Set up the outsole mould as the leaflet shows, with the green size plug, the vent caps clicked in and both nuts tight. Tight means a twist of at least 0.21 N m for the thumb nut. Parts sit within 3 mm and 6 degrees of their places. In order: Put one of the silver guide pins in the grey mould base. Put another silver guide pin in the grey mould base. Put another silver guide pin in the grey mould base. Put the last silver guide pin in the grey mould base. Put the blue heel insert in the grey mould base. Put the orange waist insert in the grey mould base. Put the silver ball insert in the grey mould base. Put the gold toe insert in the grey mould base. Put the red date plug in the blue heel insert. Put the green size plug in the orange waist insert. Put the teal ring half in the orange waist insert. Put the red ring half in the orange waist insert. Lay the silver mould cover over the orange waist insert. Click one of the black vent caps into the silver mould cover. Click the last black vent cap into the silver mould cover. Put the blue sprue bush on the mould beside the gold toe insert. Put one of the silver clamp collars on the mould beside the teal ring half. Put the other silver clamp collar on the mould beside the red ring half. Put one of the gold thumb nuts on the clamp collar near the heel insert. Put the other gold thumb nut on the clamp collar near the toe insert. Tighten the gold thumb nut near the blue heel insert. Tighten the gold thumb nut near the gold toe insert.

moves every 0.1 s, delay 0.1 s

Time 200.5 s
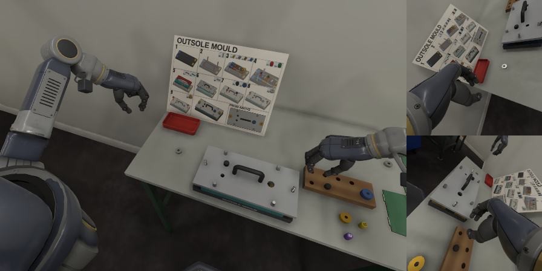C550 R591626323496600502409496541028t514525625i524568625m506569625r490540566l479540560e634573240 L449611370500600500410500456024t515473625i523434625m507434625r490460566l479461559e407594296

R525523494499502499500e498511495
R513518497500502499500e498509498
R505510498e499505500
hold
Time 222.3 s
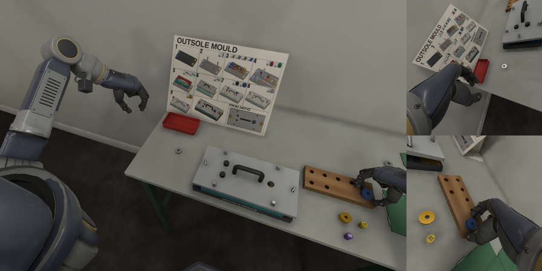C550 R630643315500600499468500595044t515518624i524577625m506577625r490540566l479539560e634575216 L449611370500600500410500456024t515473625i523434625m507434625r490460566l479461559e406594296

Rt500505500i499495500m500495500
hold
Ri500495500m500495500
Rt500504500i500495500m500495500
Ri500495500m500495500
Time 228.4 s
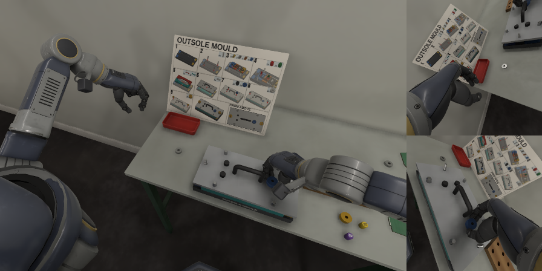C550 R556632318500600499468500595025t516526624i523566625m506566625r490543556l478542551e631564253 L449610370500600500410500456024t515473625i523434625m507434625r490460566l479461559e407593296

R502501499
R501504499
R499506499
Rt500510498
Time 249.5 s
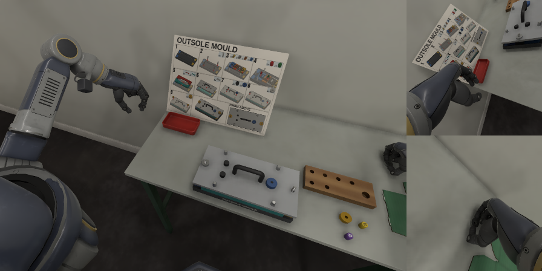C550 R666652346499600500520501598011t517528607i518565607m506544574r490540566l479539560e626582255 L449610370500600500410500456024t515473625i523434625m507434625r490460566l479461559e406594296

Ri499500500
Rt500502499i500497499m500500499r500500499l500500499
Rt500506497i501494497m500500497r500500497l500500497
Rt501509496i502490496l501500497
R500499499m500500497r500500497
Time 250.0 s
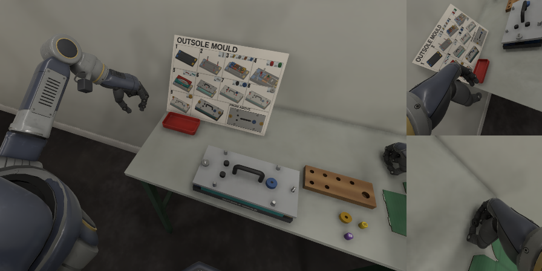C550 R666652346499600500520501598009t518529606i518563607m506544573r490540565l479539558e626582255 L449610370500600500410500456024t515473625i523434625m507434625r490460566l479461559e406593296

R499497499t501510496i502489495m500500497r500500497l501501497e500495502
R499494499t500510496m500500497
R500491498m500500497r500500497l500500498
R497488498i502488495m500500497r500500497l500500498
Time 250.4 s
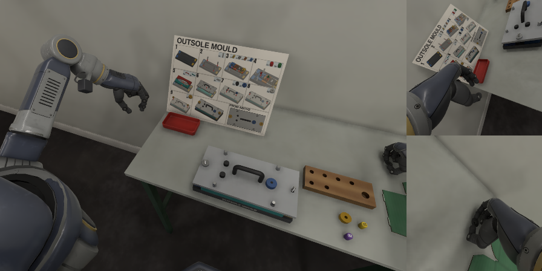C550 R666652346499600499520501598008t518530606i518563608m506544569r490540561l479540555e626581255 L449611370500600500410500456024t515473625i523434625m507434625r490460566l479461559e406594296

R493483497500499500500
R482478494500497500500m500500497r500501497l500501498
R469475490500495500500
R459476486500493500500e512482470
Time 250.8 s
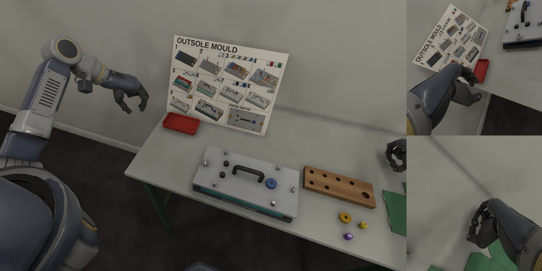C550 R663645344499600499518501598008t518530606i519563608m506544566r490540558l479540553e630577249 L449611370500600500410500456024t515473625i523434625m507434625r490460566l479461559e406594295

R454480484500493500500m500501498r499501499l500501499e510481473
R452485484500493501500e507484477
R451487484500492501500
R451488485500492501500r500502499
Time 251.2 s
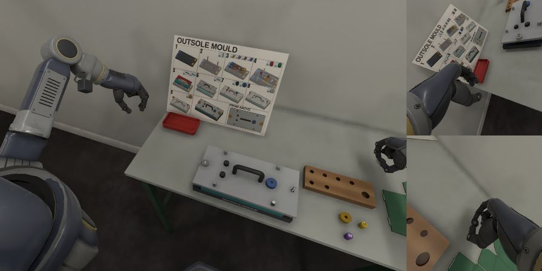C550 R644636338500600500508500600009t518530607i519563608m506545563r490541557l478541551e635569236 L449610370500600500410500456024t515473625i523434625m507434625r490460566l479461559e406594296

R450489485500492501500
R450490485500492500500e501489492
R451491484499492500500e501486496
R451493484499492501500e501490496
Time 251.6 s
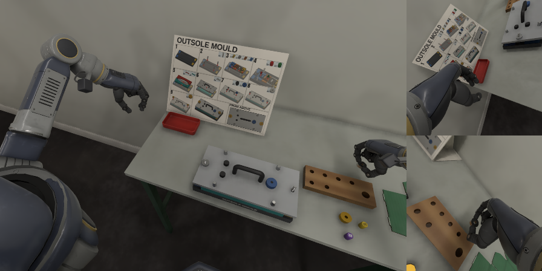C550 R622632331500600500496500600009t518530607i519563608m506545563r490543556l478541551e636564229 L449611370500600500410500456024t515473625i523434625m507434625r490460566l479461559e406594296

R450494484500492501500e500493500
R450494485500492500500
R450496484500492500500
R450498484500492501500
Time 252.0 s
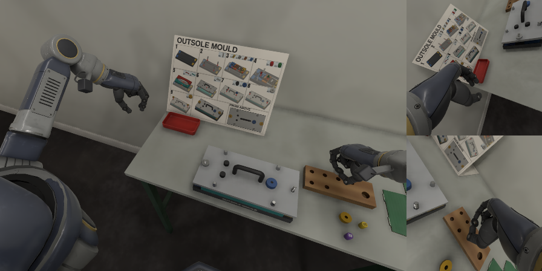C550 R600629324500600499484501599009t518530607i519563608m506545563r490543556l478541551e636560228 L449611370500600500410500456024t515473625i523434625m507434625r490460566l479461559e406594296

R451500484500492501500e499503511
R456501485500493500500e499504513
R462502487500494500500e499507513
R473505491499496501500e499509511
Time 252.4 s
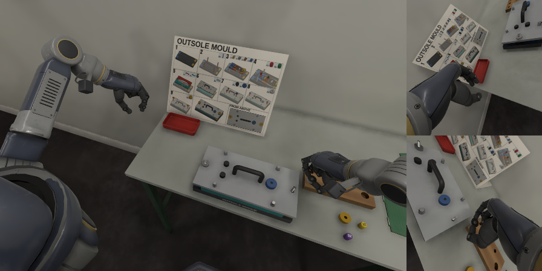C550 R580629317500600500472500596009t518530607i519563608m506545563r490543556l478541551e636562232 L449611371500600500410500456024t515473625i523434625m507434625r490460566l479461559e407594296

R483506494500497501500e498506509
R492504496e498505505
Re500501501
R500499499500500500500
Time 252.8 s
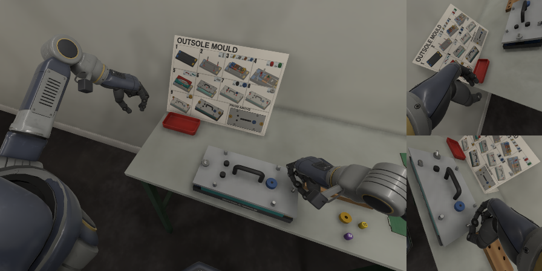C550 R571631314499600499468500595009t518530607i519563608m506545563r490543556l478541551e636564235 L449611370500600500410500456024t515473625i523434625m507434625r490460566l479461559e407594296

hold
R500500499
hold
Ri502488493
hold
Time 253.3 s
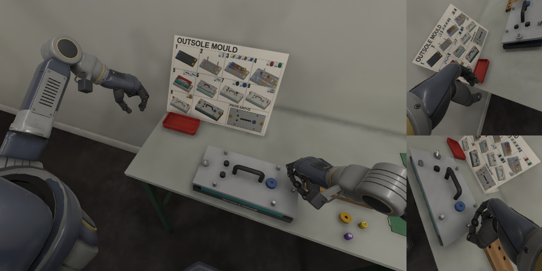C550 R571631314499600499468500595009t518530607i519563608m506545563r490543556l478541551e636564235 L449611370500600500410500456024t515473625i523434625m507434625r490460566l479461559e407594296

hold
hold
R501500499
hold
hold
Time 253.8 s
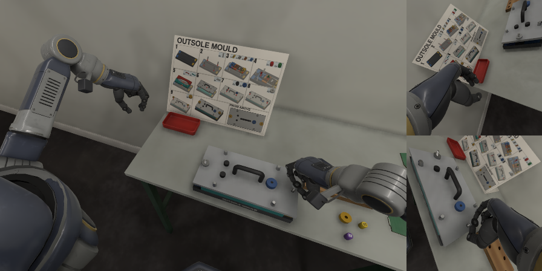C550 R571631314499600499468500595009t518530607i519563608m506545563r490543556l478541551e636564235 L449611370500600500410500456024t515473625i523434625m507434625r490460566l479461559e407594296

hold
R501502498
R501504498
R501504499
R501503499
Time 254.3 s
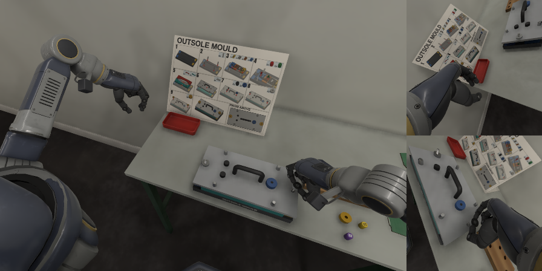C550 R572632314499600499468501595009t518530607i519563608m506545563r490543556l478541551e636565235 L449611370500600500410500456024t515473625i523434625m507434625r490460566l479461559e407594296

R501502499
hold
R501501500
hold
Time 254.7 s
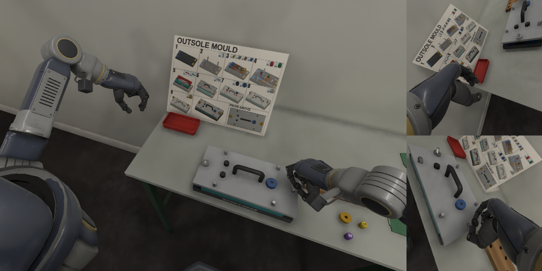C550 R572633314499600499468500595009t518530607i519563608m506545563r490543556l478541551e636565235 L449611371500600500410500456024t515473625i523434625m507434625r490460566l479461559e407594296

R499501500
R498501499
R499500497
R500500496
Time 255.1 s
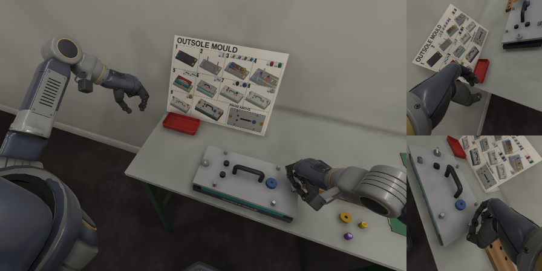C550 R571633314499600499468500595008t519530606i519562608m506545563r490543556l478541551e635566235 L449611371500600500410500456024t515473625i523434625m507434625r490460566l479461559e407594296

R502500497
R502500498t500509497i501488493
R501501498
R501502498
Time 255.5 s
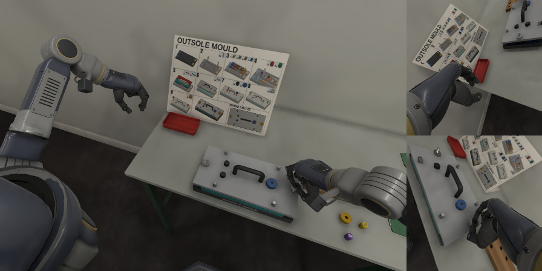C550 R572633314499600499468500595008t518531606i519563608m506545563r490543556l478541551e636566234 L449611370500600500410500456024t515473625i523434625m507434625r490460566l479461559e407594296

hold
R501501498
hold
hold
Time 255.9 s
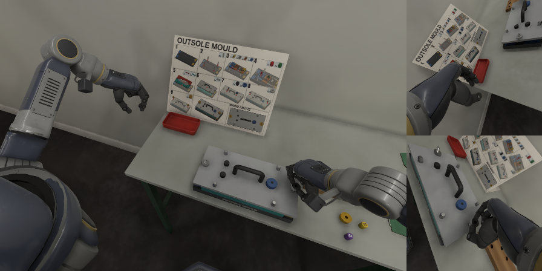C550 R571634314499600499468500595008t519531606i518563608m506545563r490543556l478541551e636566235 L449611370500600500410500456024t515473625i523434625m507434625r490460566l479461559e407594296

hold
R500500497
hold
R501501497
R501501498
R501501499
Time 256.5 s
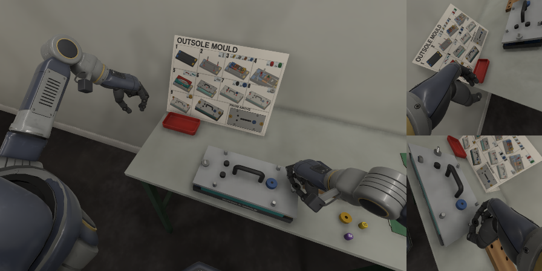C550 R571634314499600499468500595008t519531606i518563608m506545563r490543556l478541551e635567235 L449611370500600499410500456024t515473625i523434625m507434625r490460566l479461559e407594296

R500501498
hold
R500501498t499508497i503487492
R500502497
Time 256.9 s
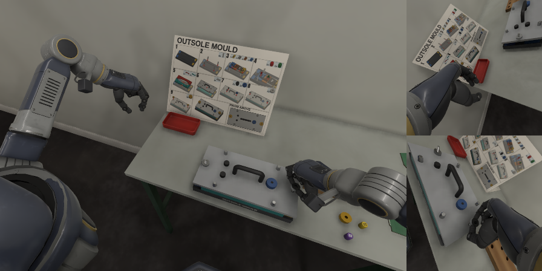C550 R571634314499600499468500595008t519531606i518563608m506545563r490543556l478541551e635567235 L449611370500600500410500456024t515473625i523434625m507434625r490460566l479461559e407594296

hold
hold
hold
R501506498
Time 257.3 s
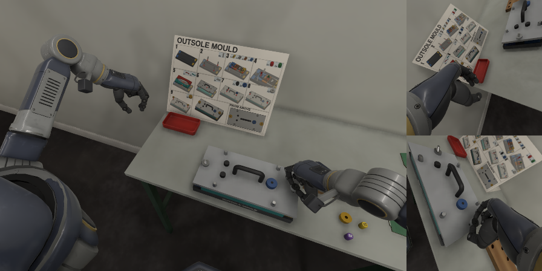C550 R571635314499600499468500595008t518531606i519563608m506545563r490543556l478541551e635567235 L449611370500600500410500456024t515473625i523434625m507434625r490460566l479461559e407594296

R500511498
R501509498
R502505498
R501502498
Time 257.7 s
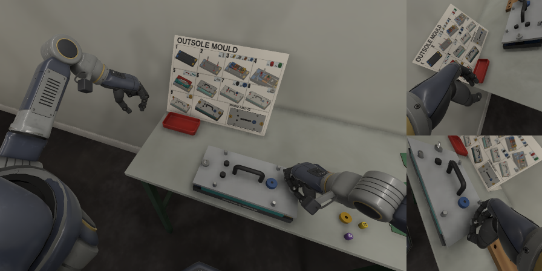C550 R571638314499600499468500595008t518531606i519563608m506545563r490543556l478541551e635570235 L449611370500600500410500456024t515473625i523434625m507434625r490460566l479461559e407594296

R500501499
hold
R500500498
R500501497
